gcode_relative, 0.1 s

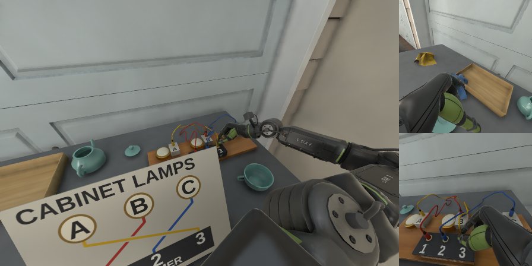R 384 -425 85, 33 62 -71, 88 -47 0, 0, tips 18 37 124, 16 54 125, 6 44 67, -10 42 60, -22 41 54. L 476 399 226, 43 -55 -72, -77 -63 1, 64, tips 15 7 124, 15 -100 125, 6 -43 74, -10 -40 66, -21 -39 59. Base. Head -40 40. Camera 82 -53 523, 59 -49 -64, -64 -77 0

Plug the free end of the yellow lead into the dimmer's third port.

T1 G91 G1 X-0.1 Y0.1 Z-0.3
T2 G91 G1 X0.0 Y0.0 Z0.0 A0.0 B0.0 C0.0 S64.0
